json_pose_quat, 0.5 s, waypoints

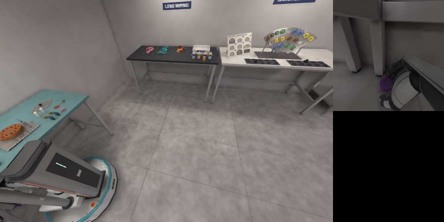R 822 32 24, 31 45 -84, 88 -48 7, 64, tips 22 24 176, 33 109 178, 9 111 178, -14 57 94, -30 56 85. Base. Camera -972 333 1618, -3 -68 -73, -99 11 -6
{"arm": {"position": [0.822, 0.032, 0.024], "rotation": [0.115, -0.818, -0.498, -0.262], "gripper": 0.064, "thumb": [0.022, 0.024, 0.176], "index": [0.033, 0.109, 0.178], "middle": [0.009, 0.111, 0.178], "ring": [-0.014, 0.057, 0.094], "little": [-0.030, 0.056, 0.085]}, "base": [0.000, 0.000, 0.000]}

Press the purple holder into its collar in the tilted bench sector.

{"arm": {"position": [0.788, 0.046, 0.024], "rotation": [0.134, -0.772, -0.575, -0.235], "gripper": 0.063, "index": [0.033, 0.108, 0.178], "middle": [0.009, 0.107, 0.178], "ring": [-0.014, 0.057, 0.093]}}
